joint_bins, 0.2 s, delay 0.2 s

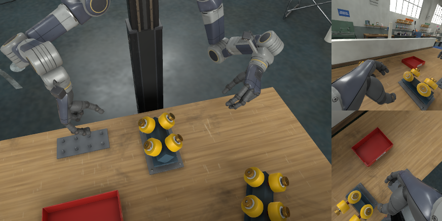R joints 66 72 -67 97 77 -101 103, 470 -278 237, 0 70 -71, 27 -68 -68, 62, tips 15 8 124, 24 86 125, 6 85 125, -10 41 66, -21 40 59. L joints 51 23 -31 104 69 -86 0, 473 173 223, 0 -71 -71, -96 21 -21, 62, tips 15 -8 124, 24 -85 125, 7 -85 125, -10 -40 66, -22 -39 60. Torso joints 664. Base. Camera 1009 -188 870, -63 16 -76, 26 97 0

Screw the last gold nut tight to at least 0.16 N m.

done
